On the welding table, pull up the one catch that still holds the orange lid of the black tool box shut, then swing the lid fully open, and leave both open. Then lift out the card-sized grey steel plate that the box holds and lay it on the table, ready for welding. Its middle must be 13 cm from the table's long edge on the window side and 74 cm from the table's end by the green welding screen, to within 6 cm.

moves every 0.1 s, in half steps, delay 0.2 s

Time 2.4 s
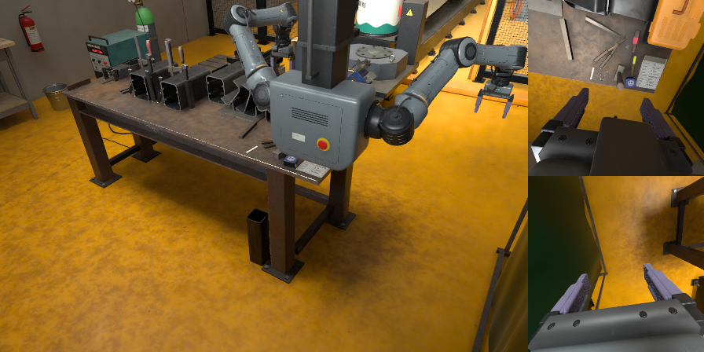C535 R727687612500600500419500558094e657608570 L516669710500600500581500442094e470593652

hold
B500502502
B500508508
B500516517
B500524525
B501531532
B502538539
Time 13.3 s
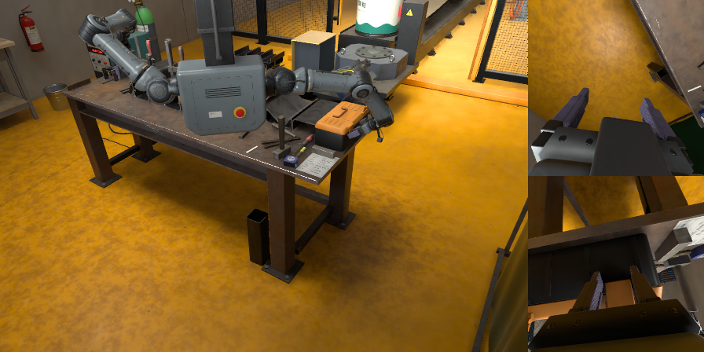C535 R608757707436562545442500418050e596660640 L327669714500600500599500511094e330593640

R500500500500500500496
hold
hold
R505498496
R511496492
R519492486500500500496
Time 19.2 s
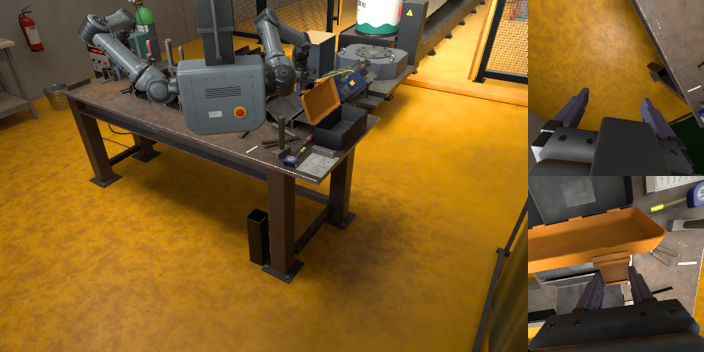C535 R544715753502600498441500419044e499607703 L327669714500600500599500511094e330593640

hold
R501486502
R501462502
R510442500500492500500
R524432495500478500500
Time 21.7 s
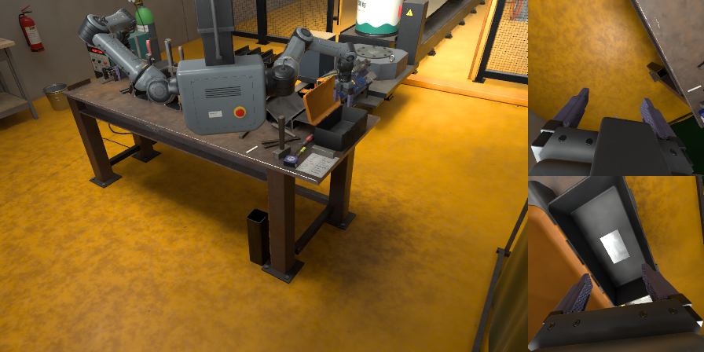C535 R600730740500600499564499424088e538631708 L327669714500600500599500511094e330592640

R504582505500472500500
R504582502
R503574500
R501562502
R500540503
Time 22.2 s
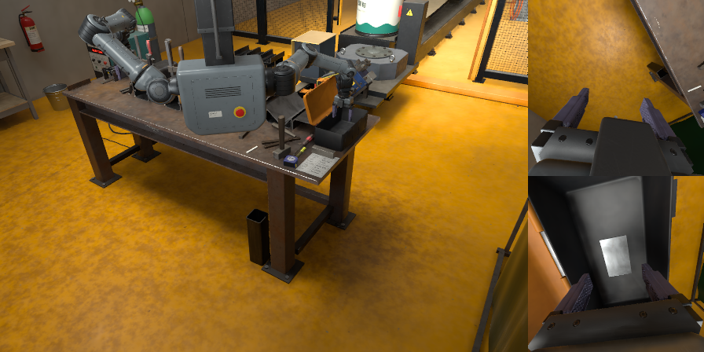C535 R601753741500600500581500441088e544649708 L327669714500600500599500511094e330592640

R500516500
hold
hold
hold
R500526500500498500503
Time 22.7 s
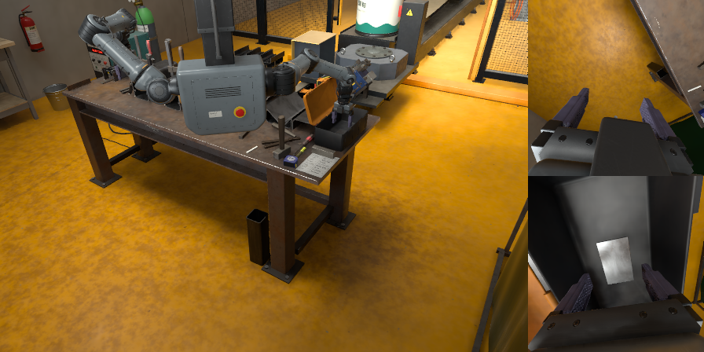C535 R601760741500600500580500440088e546655707 L327669714500600500599500511094e330592640

R500552497
R501564494
R500560497500500500496
R500546500
R498530501e505532489
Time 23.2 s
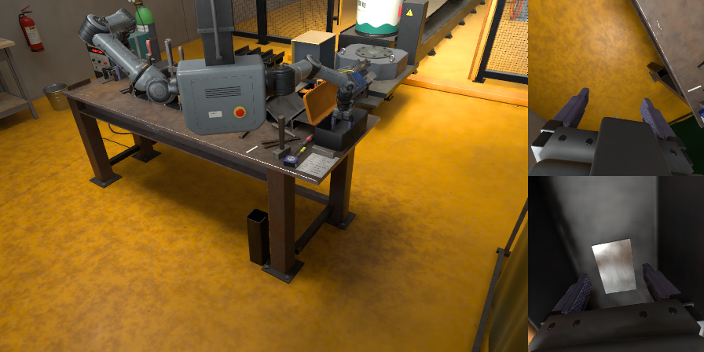C535 R601771741500600500581500441091e548662705 L327669714500600500599500511094e330592640

R501514502
hold
hold
R500500500502500499460
R497500500502500499460
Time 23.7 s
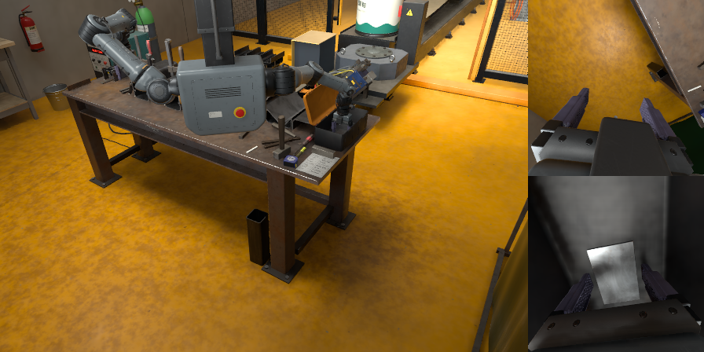C535 R601777741500600500581500441086e551669702 L327669714500600500599500511094e330593640

R497500500500500500460
R500500500500500500490
R500500500500500500490
R500500500500500500490
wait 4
R500480500
R500458500
R501434504
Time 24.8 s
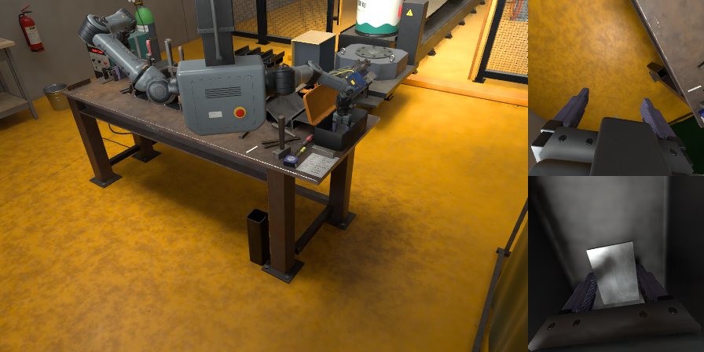C535 R601777741501600500581500441070e550668703 L327669714500600500599500511094e330593640

R502416503
R500406500498500501500
R499402498
R494402492
R487404485
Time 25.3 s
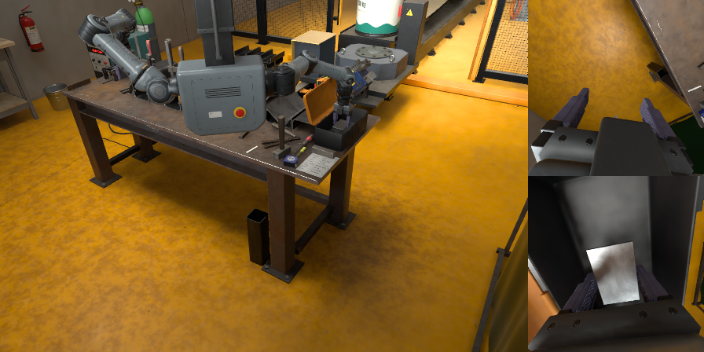C535 R601759741500600500581500441070e544655708 L327669714500600500599500511094e330593640

R474410474
R465418466
R456426460
R451434456e436434500
R446438453
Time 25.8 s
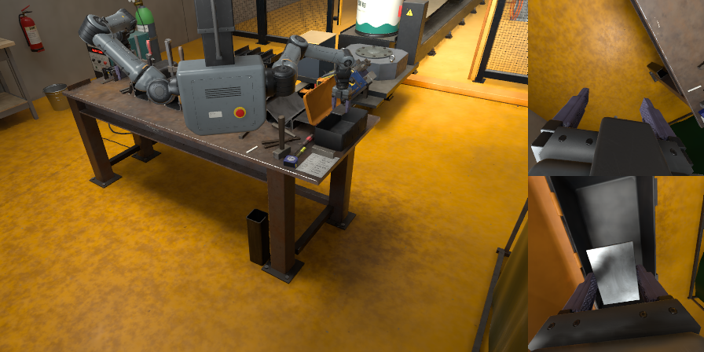C535 R596734735500600500581500441070e531638712 L327669714500600500599500511094e331593640

R445438451e434442491
R444438450e440432482
R444436447
R444438450e435448475
R443440452e440442469
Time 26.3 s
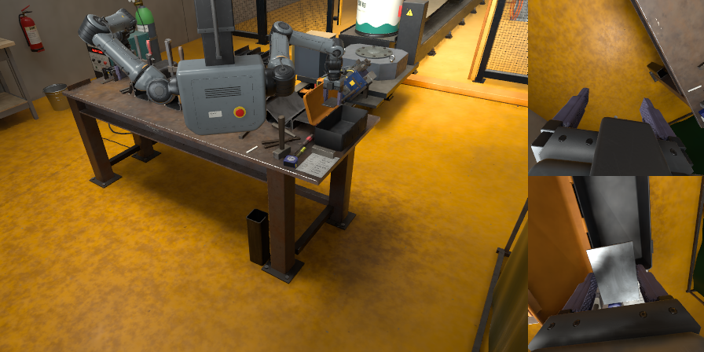C535 R581717723500600501581500441070e513621710 L327669714500600500599500511094e330592640

R448446456e449438463
R459454463
R475474479
hold
R500498500
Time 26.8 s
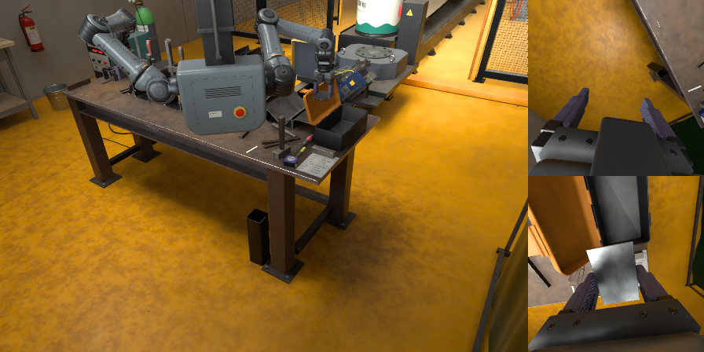C535 R567702710500600500581500441070e497607702 L327669714500600500599500511094e330593640

hold
hold
B500500504
B500500512
B500500522
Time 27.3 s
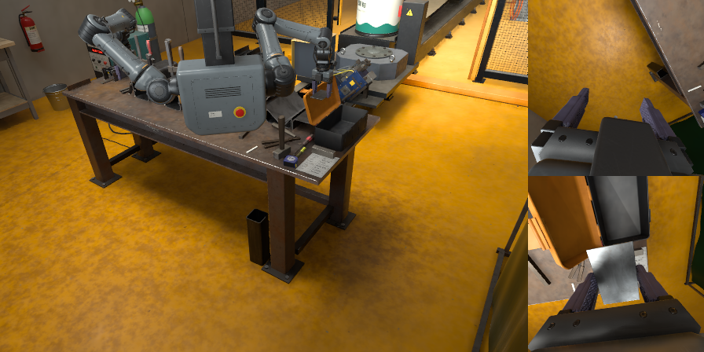C535 R566701710500600500581500441070e496606701 L327669714500600500599500511094e330593640

B500500531
B500500539
B500500546
B500500553
B500500560
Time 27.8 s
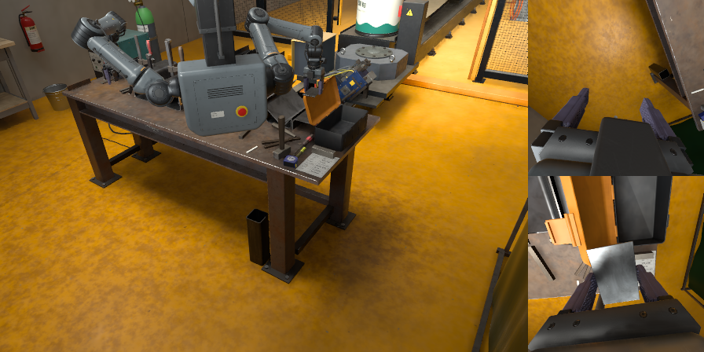C535 R554701721500600500587500450070e488606705 L316669699500600500598500522094e328593628

B500500566
B500500570
B500500574
B500500577
B500500580
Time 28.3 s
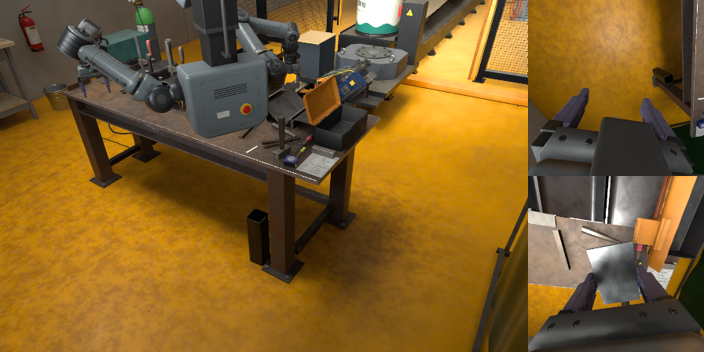C535 R525701743500600500596500473070e465606711 L299669664500600500589500545094e328593598

B500500581
B500500581
B500500579
B500500578
B500500575
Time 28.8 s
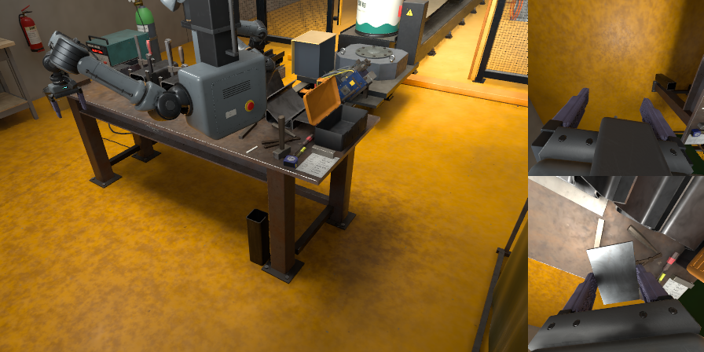C535 R482701758500600500600500504070e435606710 L291669615500600500572500570094e338593561

B500500571
B500500565
B500500560
B500500554
B500500547
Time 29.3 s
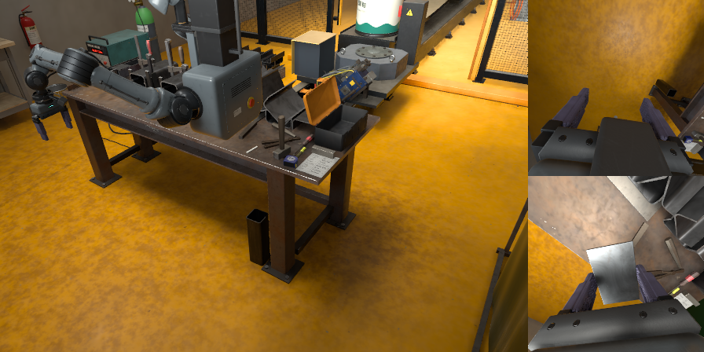C535 R438701760500600500595500532070e405606699 L297669568500600500548500588094e360593527

B500500539
B500500531
B500500522
B500500513
hold
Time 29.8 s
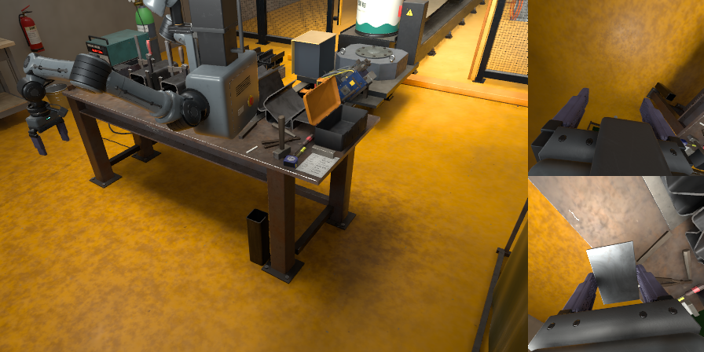C535 R419701757500600500589500545070e394606692 L305669547500600500536500593094e372593517

hold
R501502502
R503526500
R506554501
R507574503
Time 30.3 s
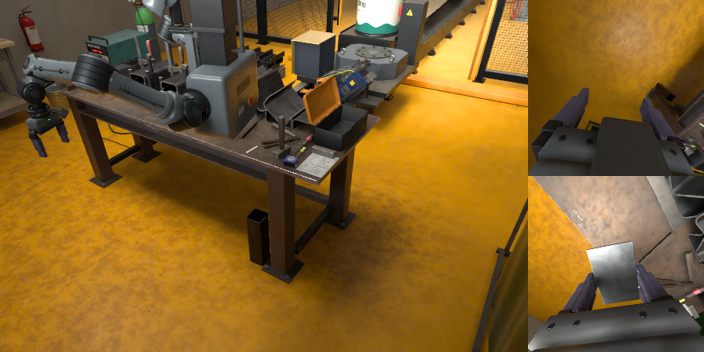C535 R417702757500600500589500546070e393607691 L306669545500600500535500594094e374593515

R505584504
R506588501
R507586500
R507586500e491554529
R508588501
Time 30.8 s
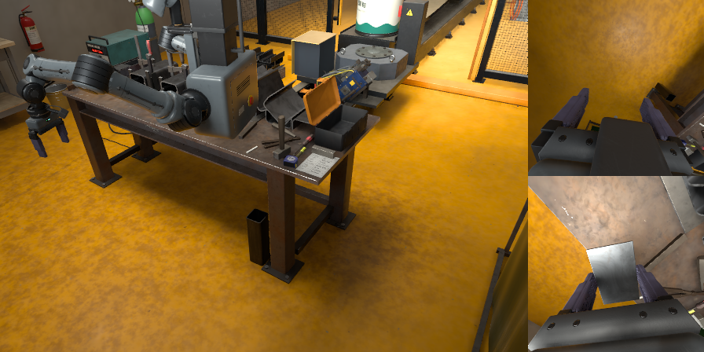C535 R418724757500600500589500546070e389619698 L306669545500600500535500594094e374593515

R508588501
R508590501
R506588501
R504588499e504558522
R504586499
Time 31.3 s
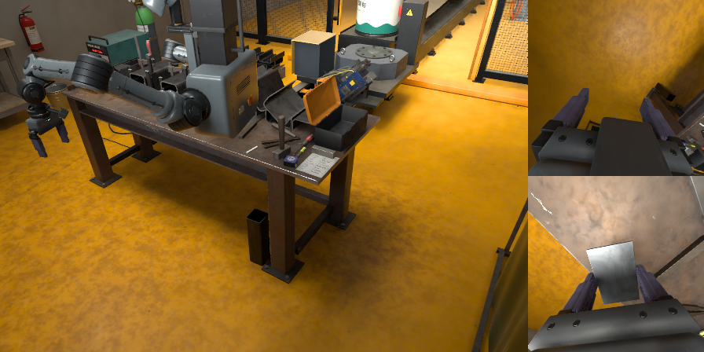C535 R420749757500600500589500546070e387636706 L306669545500600500535500594094e374592515

R503584500
R501572502
R501558502e505554504
R500542503
R498528501e501536492
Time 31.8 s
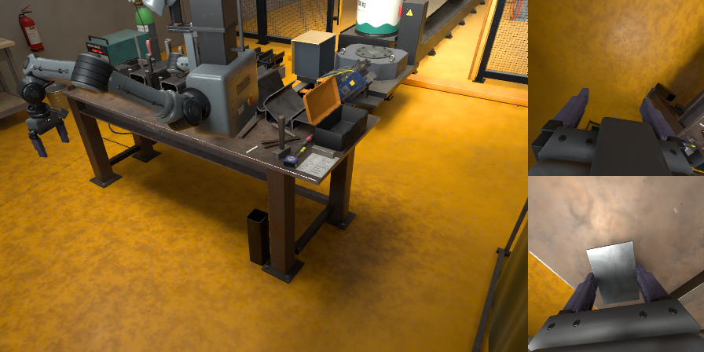C535 R421772757500600500589500546070e389653711 L306669545500600500535500594094e374592515

R498510501
hold
hold
hold
R500500503500500500518
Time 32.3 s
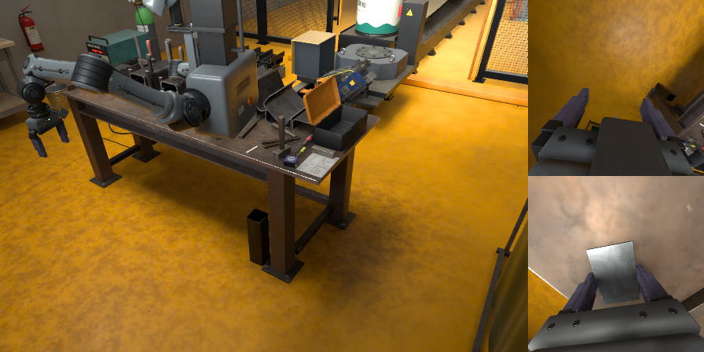C535 R421778757500600500589500546070e389661710 L306669545500600500535500594094e374592515

hold
hold
hold
hold
hold
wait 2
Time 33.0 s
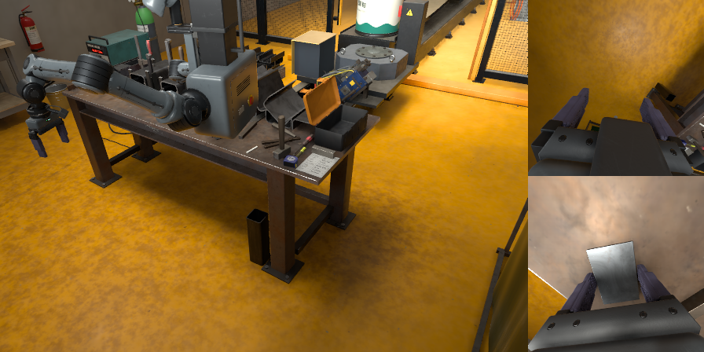C535 R421778758500600500589500546081e389661710 L306669545500600500535500594094e374592515

R500494497
R500472497
R499444498
R500420500
R500408500
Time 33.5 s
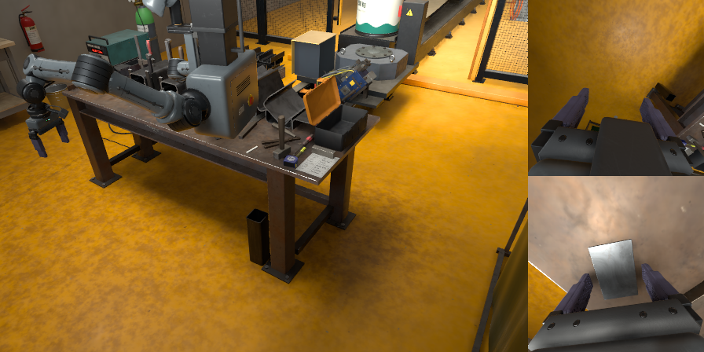C535 R421773757500600500589500546088e389659710 L306669545500600500535500594094e374592515

R501408502
R502420503
R501454502
R500486500
hold
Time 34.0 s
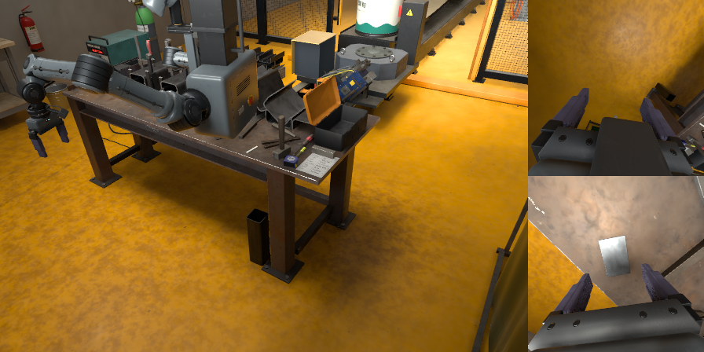C535 R421750758500600501589500546088e386642706 L306669545500600500535500594094e374592515

hold
hold
hold
hold
hold
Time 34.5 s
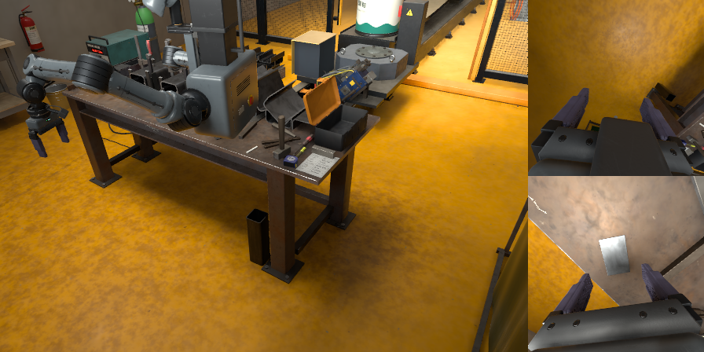C535 R421750758500600500589500546088e386642706 L306669545500600500535500594094e374592515

hold
hold
hold
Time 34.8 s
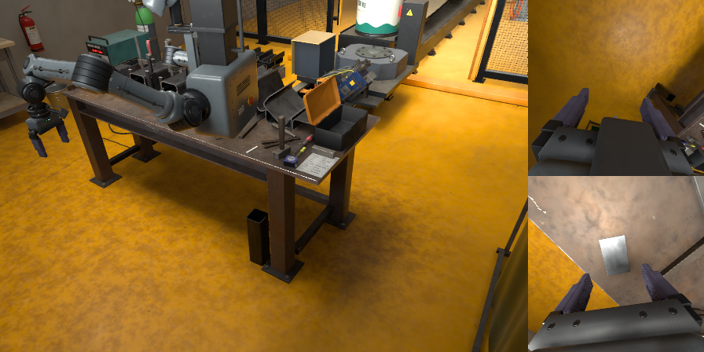C535 R421750758500600500589500546088e386642706 L306669545500600500535500594094e374592515

hold
hold
hold
hold
hold
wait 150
done
